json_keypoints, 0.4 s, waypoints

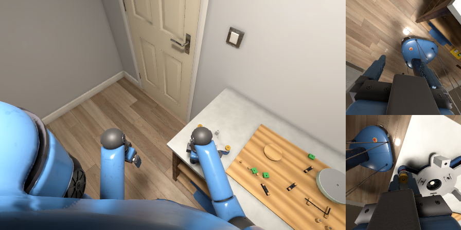R 391 5 60, 1 0 -100, 100 9 1, 25. L 263 287 110, 0 0 -100, 0 -100 0, 94. Base. Camera 97 21 836, 53 17 -83, 31 -95 0
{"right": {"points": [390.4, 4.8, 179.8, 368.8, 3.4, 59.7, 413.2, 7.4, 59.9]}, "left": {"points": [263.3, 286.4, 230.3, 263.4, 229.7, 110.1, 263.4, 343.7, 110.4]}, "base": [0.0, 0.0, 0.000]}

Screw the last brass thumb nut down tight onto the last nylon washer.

{"right": {"points": [391.3, 5.9, 179.6, 385.2, 13.1, 59.5, 398.9, -1.5, 59.6]}, "left": {"points": [263.6, 286.6, 230.0, 263.6, 229.9, 109.9, 263.7, 343.9, 110.2]}, "base": [0.1, 0.2, 0.000]}
